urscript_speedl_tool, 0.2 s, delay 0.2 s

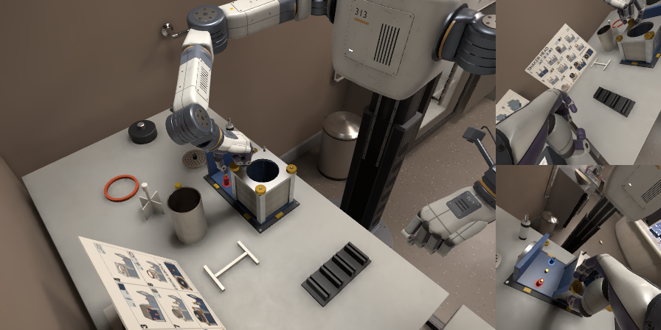R -60 648 637, 0 100 0, 82 0 57, 35, tips 15 22 124, 24 73 125, 6 72 125, -10 40 66, -21 40 59. L 314 580 360, 0 100 0, 97 0 25, 20, tips 17 -23 106, 17 -72 108, 6 -44 74, -10 -40 66, -22 -39 59. Base. Camera 1678, -2 71 70, 100 3 0

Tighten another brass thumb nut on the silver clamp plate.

speedl(in_tool([0.000, 0.000, 0.000, 0.00, 0.00, 0.00]), a=5) # right
rq_move(160) # right
set_thumb([0.000, 0.000, 0.000]) # right
set_index([0.000, 0.000, 0.000]) # right
set_middle([0.000, 0.000, 0.000]) # right
set_ring([0.000, 0.000, 0.000]) # right
set_little([0.000, 0.000, 0.000]) # right
speedl(in_tool([0.000, 0.000, 0.000, 0.00, 0.00, 0.00]), a=5) # left
rq_move(202) # left
set_thumb([0.000, 0.000, 0.000]) # left
set_index([0.000, 0.000, 0.000]) # left
set_middle([0.000, 0.000, 0.000]) # left
set_ring([0.000, 0.000, 0.000]) # left
set_little([0.000, 0.000, 0.000]) # left
set_base([0.000, 0.000, 0.00])
